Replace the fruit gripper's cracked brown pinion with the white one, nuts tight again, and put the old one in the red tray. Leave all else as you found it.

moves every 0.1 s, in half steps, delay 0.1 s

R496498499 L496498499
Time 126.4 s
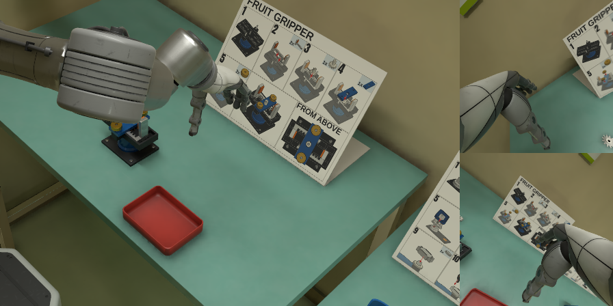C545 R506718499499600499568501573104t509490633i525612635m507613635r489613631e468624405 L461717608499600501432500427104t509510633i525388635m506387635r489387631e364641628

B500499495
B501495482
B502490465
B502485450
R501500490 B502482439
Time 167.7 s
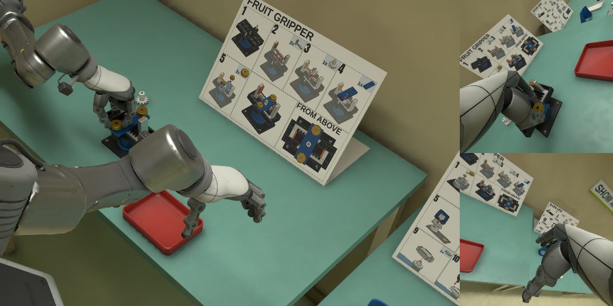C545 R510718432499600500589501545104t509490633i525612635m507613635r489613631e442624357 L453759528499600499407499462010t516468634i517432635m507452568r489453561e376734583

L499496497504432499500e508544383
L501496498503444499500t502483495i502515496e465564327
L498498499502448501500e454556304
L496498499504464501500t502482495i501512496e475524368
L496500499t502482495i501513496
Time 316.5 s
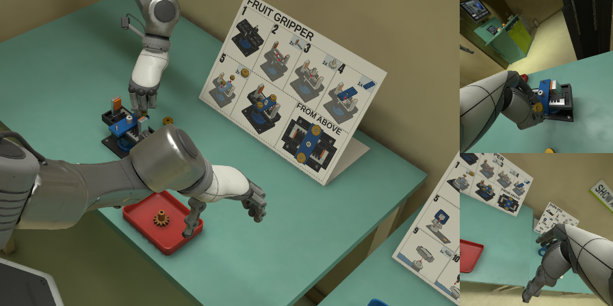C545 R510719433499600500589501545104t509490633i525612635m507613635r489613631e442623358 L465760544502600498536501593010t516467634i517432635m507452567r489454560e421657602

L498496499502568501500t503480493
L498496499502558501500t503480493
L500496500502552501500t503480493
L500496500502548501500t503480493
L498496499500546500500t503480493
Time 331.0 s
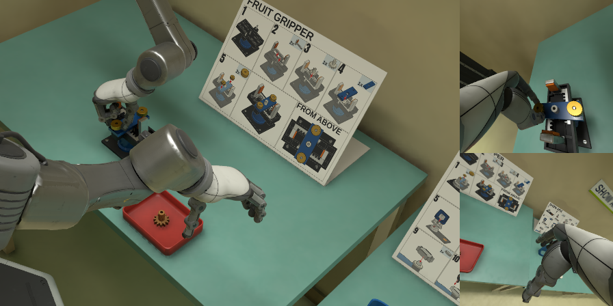C545 R510718433499600500589501545104t509490633i525612635m507613635r489613631e442623358 L453759530500600498590499456010t515468634i517432635m507452568r489454560e439651565

L498498499503608499500t499485495e510484455
L499498497503602499500t499485496
L499498497503588499500t499485496
L499498497501554498500t499485496i502515495
L498498499500518500500t499485496
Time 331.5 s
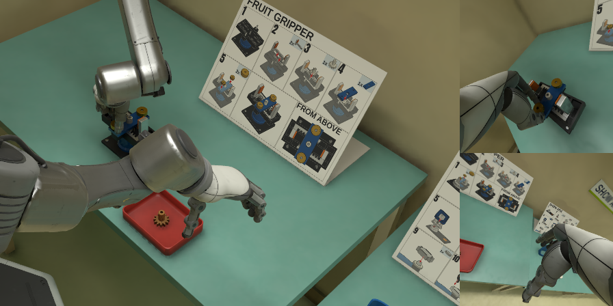C545 R510718433499600500589501545104t509490633i525612635m507613635r489613631e443623357 L454759530499600500522500402010t515468634i517432635m507452568r489454560e441644556

L498498499t499485496
Lt499485496
Lt499489497i501511497
Lt500496499i501504499
Lt500501500i501500500
L498500499500498500500i501500500
L498498499500492500500t500501500i500500499
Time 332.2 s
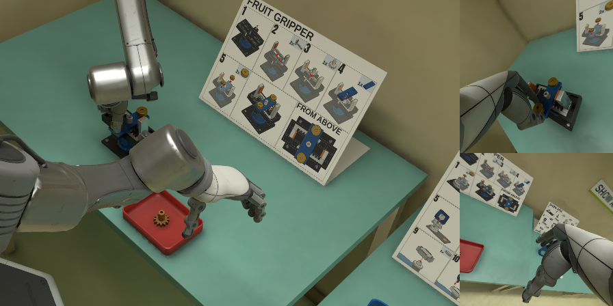C545 R510718433499600500589501545104t509490633i525612635m507613635r489613631e442623357 L454759529499600500519500402012t515469634i517430635m507452568r489454560e441644555

L498494499500462500500t500501500i500500499
L497490501501428498500t500502500i500499500
L497488501498402499500
L495488503498388499500
L497492503500382500500
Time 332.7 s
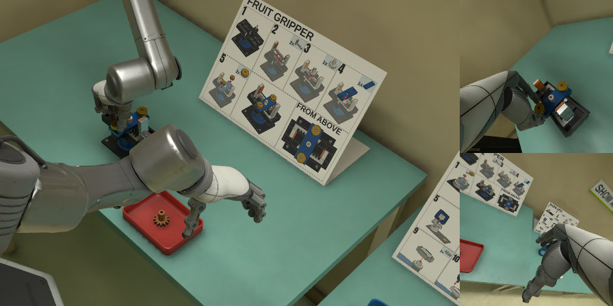C545 R510718432499600500589501545104t509490633i525612635m507613635r489613631e442623357 L454757530499600499570500428015t515471634i517428635m507452568r489454560e439651565

L497496501500382500500i500499500m500501503r500501503
L497500501498382499500t500501500i499499500m500501506r500502506
L497500501498382499500i499498500m500500506r500503507
L496500501498380499500m500502505r500502507e452522596
L495498503496382499500m500502504r500501505
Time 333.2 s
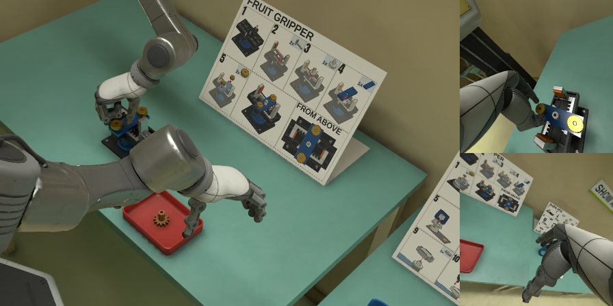C545 R510718433499600500589501545104t509490633i525612635m507613635r489613631e442623358 L453756530500600500596500529016t515472634i516427635m507453574r489456567e431659587

L495498503496382499500m500501504
L495498503498380499500r500500502
L496498501499380497500
L496498501497382497500m500499502
L498498499497386497500
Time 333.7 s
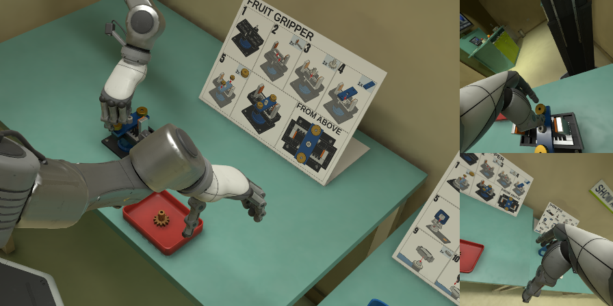C545 R510718433499600500589501545104t509490633i525612635m507613635r489613631e442623358 L452756530500600501517498599016t515472634i516426635m507454578r489457571e415657609

L496498499497390497500
L497496497497398497500m500499501
L497494497499406497500m500499501e547420439
L498496499501412498500
L497498503501412496500e525496468
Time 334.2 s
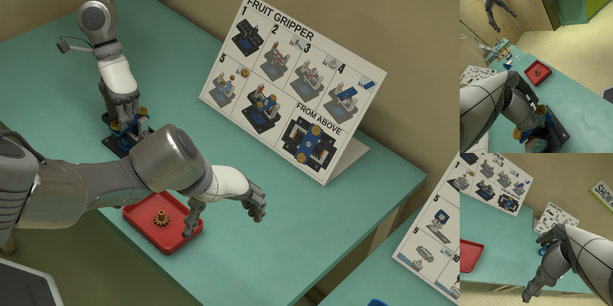C545 R510719432499600500589501545104t509490633i525612635m507613635r489613631e442623358 L452756528499600500430500571017t515472634i516426635m507453580r489457571e422638600

L497498503501408496500e506544502
L494500506503406499500e489592520
L492502506504398499500e502606501
L491502503504392499500e522594465
L494504498504386499500e537580438
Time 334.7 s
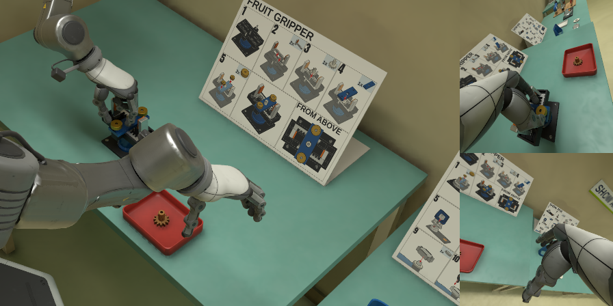C545 R510718433499600500589501545104t509490633i525612635m507613635r489613631e442623357 L453756529499600499401499489017t515472634i516426635m507453580r489457571e423658600

L495506496504386499500
L495508496504394499500e523578440
L494510500504410499500e520554444
L496506501504446499500e517522461
hold
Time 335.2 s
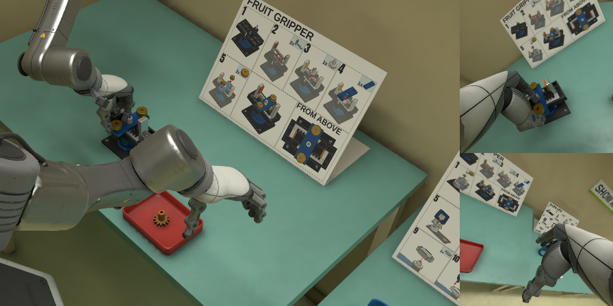C545 R510718433499600500589501545104t509490633i525612635m507613635r489613631e443623358 L454759529499600499449499414016t515472634i516427635m507453580r489457571e428673587

hold
hold
Lt500499500i500502500
L498498499500502500500t501496500i500505500
hold
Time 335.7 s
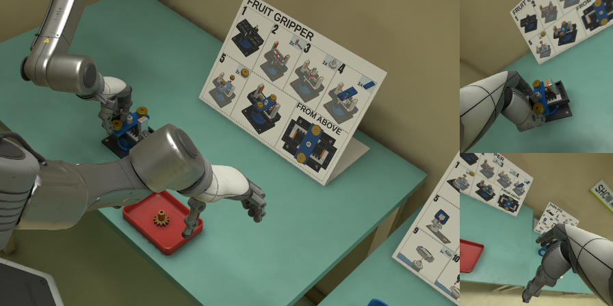C545 R510718433499600500589501545104t509490633i525612635m507613635r489613631e442623358 L454759529499600500451500413015t515471634i517428636m507453580r489457571e428673586

L497498501500502500500t501496500i500505500
L497498503500504500500t500501500i500501499
L496498501500508500500t500496499i501506498m500500499r500500499
L496498501500536500500t501490498i502511497m500500496r500500497
L497498501501570498500t501486496i502514496e496454526
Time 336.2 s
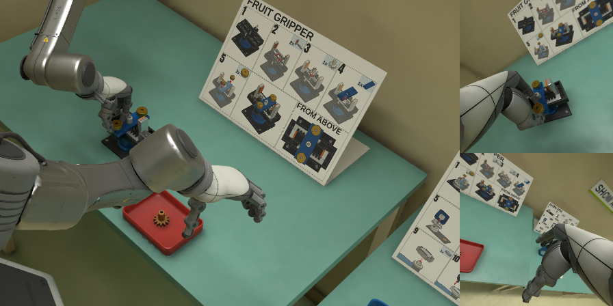C545 R510719433499600500589501545104t509490633i525612635m507613635r489613631e442623358 L454759528499600501441500420011t515469634i517431635m507453579r489457570e428671588

L496498501501592498500t501486496i502514496m500500497r500500497
L495498503500604500500t501485496m500500497r500500497e479434552
L497498503497606501500t501485496m500500497r500500497e472434554
L497498503497602501500t501486496m500500497r500500497e454458569
L497498503498598499500t501485496m500500497r500499497
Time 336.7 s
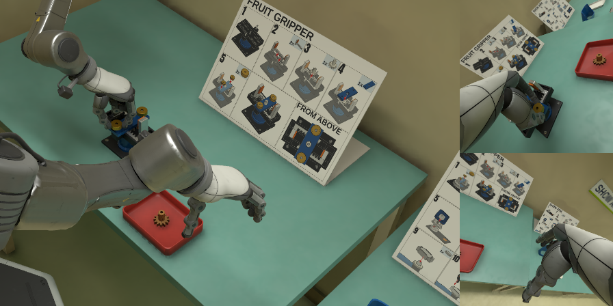C545 R510718432499600500589501545104t509490633i525612635m507613635r489613631e442623358 L453759528500600502400500497010t515469634i517432635m507453573r489457565e423657600

L497500503498596499500t501485496m500500497r500499497
L497500503497592501500t501485496m500500497r500499497e471464537
L497498503497588501500t501485496m500500497r500499498
L499498504497588501500t501486496m500499497r500499498
L499498504497588501500t501486496r500499499
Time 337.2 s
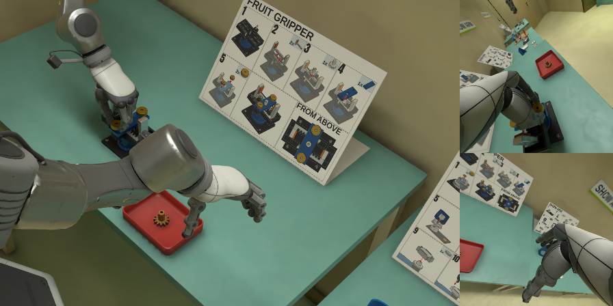C545 R510718432499600500589501545104t509490633i525612635m507613635r489613631e442623358 L452759528501600502431500572010t515468634i517432635m507452569r489455561e415649609

L497496501497590501500t501485496r500498499
L497498501497594501500t501486496e506520494
Re499506496 L499498502499600502500t501486496
L499498502499606502500t501485496
L500498500499608502500t501486496
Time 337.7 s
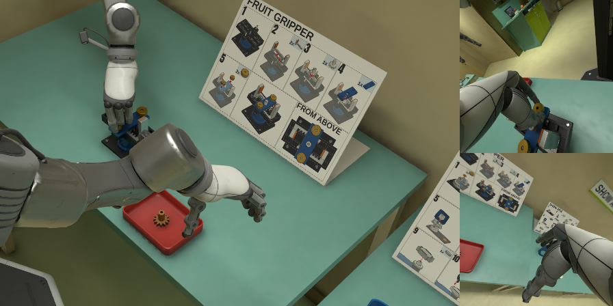C545 R510718433499600500589501545104t509490633i525612635m507613635r489613631e442623358 L451759530502600500513500599010t516468634i517432635m507452568r489453560e419652605

L500498500499608502500t501486496
L500498500502610501500t501486496
L500498500502610501500t501486496
L498498499502610501500t501487496
L499498497502608501500
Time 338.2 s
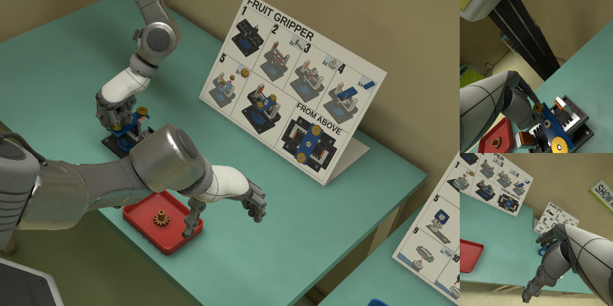C545 R510719433499600500589501545104t509490633i525612635m507613635r489613631e442623358 L452759531501600498591500542010t516468634i517431635m507452568r489453560e432654585

L499498497502608501500
L496498499502610501500e531502416
L496498499504610499500e523502428
L497498497503610499500t502486496
L497498497503610499500
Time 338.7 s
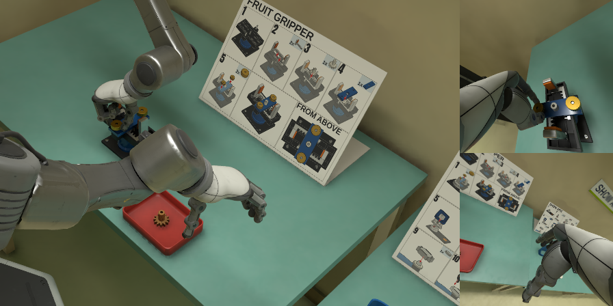C545 R510719433499600500589501545104t509490633i525612635m507613635r489613631e442622358 L453759530499600498584500446010t516468634i517432635m507452568r489453560e439652565

L497500497503608499500e512478449
L496500499503600499500
L496498499502586501500
L496498499502552501500
L496498499500520500500
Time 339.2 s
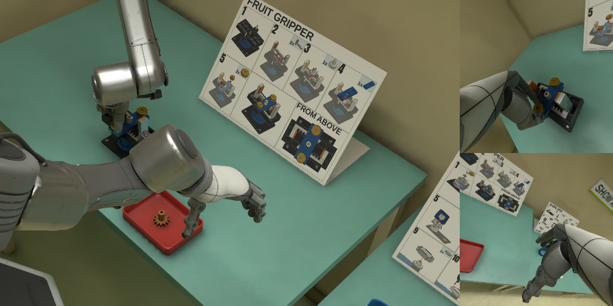C545 R510718432499600500589501545104t509490633i525612635m507613635r489613631e442623358 L454759529499600500520500402010t516468634i517432635m507452568r489453560e441645556

hold
Lt501488497i501513496
Lt501490497i501510497
Lt500497499i500503499
L496500499500498500500t500501500i501500500
L497498501i501500500
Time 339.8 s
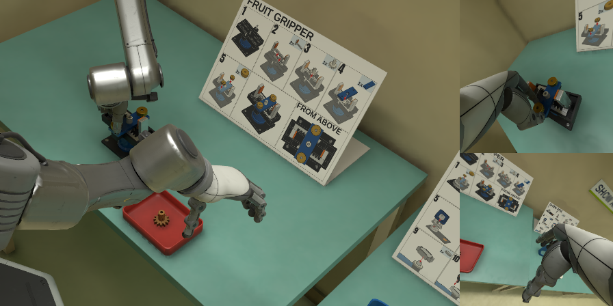C545 R510718433499600500589501545104t509490633i525612635m507613635r489613631e442623358 L454759529499600500519500402011t516468633i517430635m507452568r489453560e441645555

L497498501500492500500t500501500i501500500
L497494501500462500500t500501500i500499500
L497490501501428498500t500502500
L497486501501402498500t500501500i500499500
L497488501498388499500
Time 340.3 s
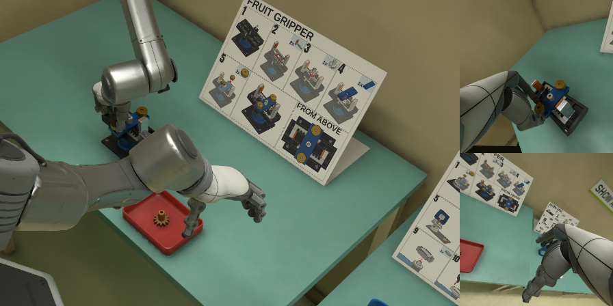C545 R510718432499600500589501545104t509490633i525612635m507613635r489613631e442623358 L454757530499600500562501421015t515471634i517428635m507452568r489453560e440649561

L497492503498382499500i500499500m500501503r500501502
L497498503498380499500t500501501i499499500m500501506r500502506
L497498503498380499500i499499500m500500506r500503507
L497498503498382499500m500500507r500502507
L497500501498382499500t500501500m500500502r500501505e453522592
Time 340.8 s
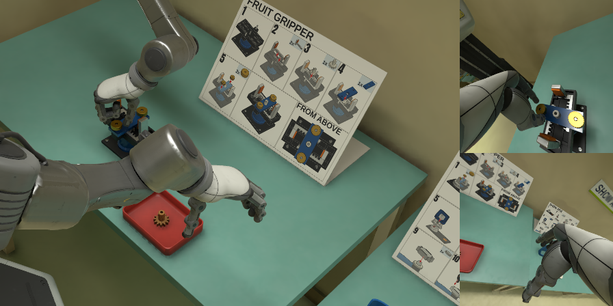C545 R510718433499600500589501545104t509490633i525612635m507613635r489613631e442623358 L453756530500600500598500519016t515472634i516427636m507452574r489456567e433659583

L497500503498380499500m500500502
L497498503496380499500m500500502r500500502
L497498503496382499500
L497500501496382499500m499500502
L496500501499382497500m499500502
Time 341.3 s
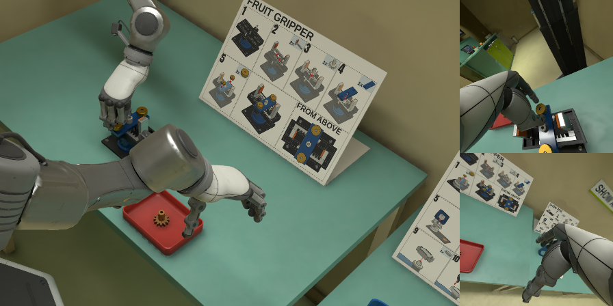C545 R510718433499600500589501545104t509490633i525612635m507613635r489613631e442623358 L452757530500600501528499596017t515472634i516427636m507453578r489456571e417659606

L496498501499384497500m500500502
L497496497497390497500m500500502
L495496496497398497500
L495496496499408497500e546422441
L496496501499412497500
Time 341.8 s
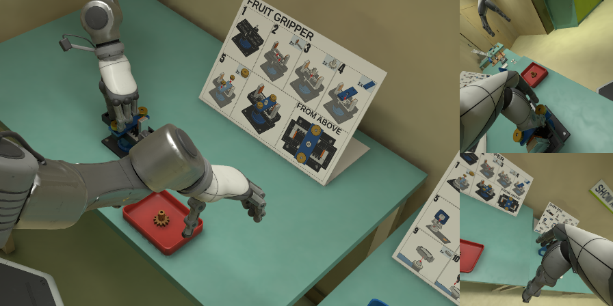C545 R510719432499600500589501545104t509490633i525612635m507613635r489613631e442623358 L452756528500600500436500577017t515472634i516427636m507453580r489456571e419641603

L496498505501412496500e526496466
L496498505503410497500e508544494
L494500504503406499500e492590518
L494500506504398499500e502602501
L494500504504390499500e521592467
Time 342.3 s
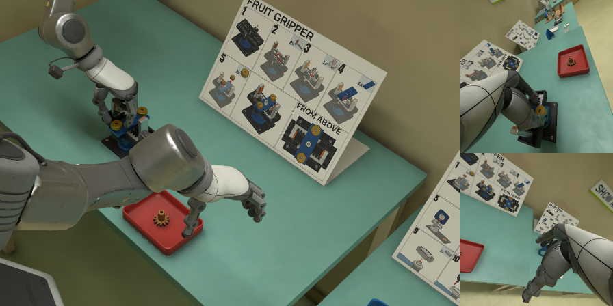C545 R510718433499600500589501545104t509490633i525612635m507613635r489613631e442623358 L453756529499600499400499500017t515472634i516427636m507453580r489456571e421653602

L496502499504386499500e533584443
L497506495504384499500e534580433
L495510496504394499500e527574437
L494508500504410499500e522550444
L493504502504446499500
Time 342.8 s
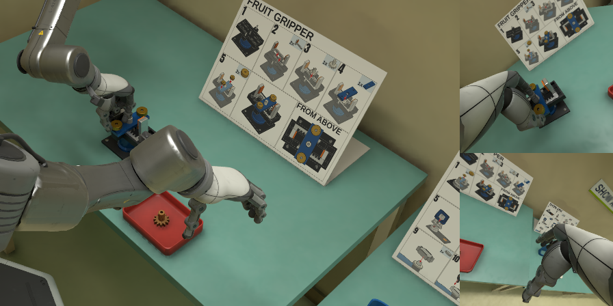C545 R510719432499600500589501545104t509490633i525612635m507613635r489613631e443623358 L454758529499600499444499417017t515472634i516427636m507453580r489456571e427672589

hold
L498498499
hold
L498498499t501498500i500502500
Lt501495500i500505500
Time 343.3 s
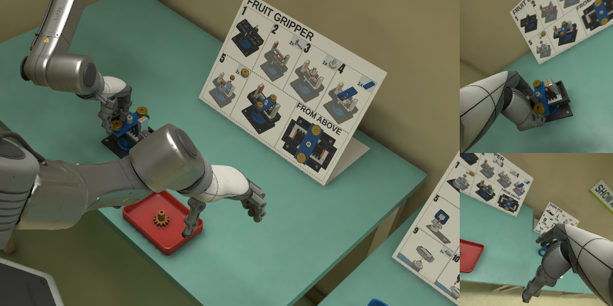C545 R510718433499600500589501545104t509490633i525612635m507613635r489613631e442623358 L454759529499600501451500413016t515472634i516427636m507453580r489456571e428673586

Lt501495500i500505500
L497498501500502500500t501495500i500506500
Lt500498499i500503499
L497500501501504498500t500492498i501509498m500500498r500500499
L497500501501510498500t501486496i502514495m500500496r500500497
